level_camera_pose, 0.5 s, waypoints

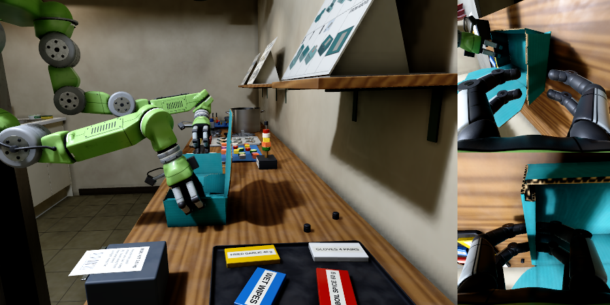R -91 313 754, 39 92 1, -3 0 100, 4, tips 18 -12 130, 18 8 130, -18 9 129, -18 -12 130. L -106 228 1070, 2 70 -71, -2 71 70, 39, tips 18 29 131, 18 -27 131, -18 -27 130, -18 30 131. Base. Camera 361, -1 21 98, 100 3 0
R477578438539592501497500600004t500500500i500500500m500500500r500500500 L473557518502570429498571570039t500500500i500500500m500500500r500500500 B500500500

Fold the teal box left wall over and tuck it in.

R477580439538593501497500600000t500514491i500480485m501480485r500524484 L474576533501573431498569573025t500493500i500508500m500509500r500487500
